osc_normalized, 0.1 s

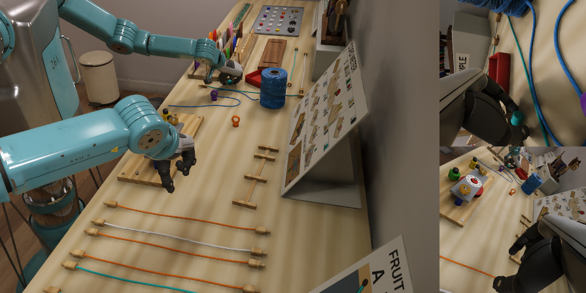R 389 -340 152, 0 0 -100, 62 79 0, 25, tips 15 19 124, 15 75 125, 7 43 74. L 636 340 14, -1 56 -83, -100 -1 0, 14, tips 15 -27 124, 15 -67 125, 6 -44 74. Base. Camera 376 -909 643, 14 79 -59, 98 -18 -1

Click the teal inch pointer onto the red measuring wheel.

[0.000, 0.000, 0.000, 0.000, 0.000, 0.000, 0.49, 0.000, 0.000, 0.000, 0.000, 0.000, 0.000, 0.000, 0.000, 0.000, -0.001, 0.002, 0.000, -0.001, 0.001, 0.034, 0.71, 0.000, 0.000, 0.000, 0.000, 0.000, 0.000, 0.000, 0.000, 0.000, 0.000, 0.000, 0.000]
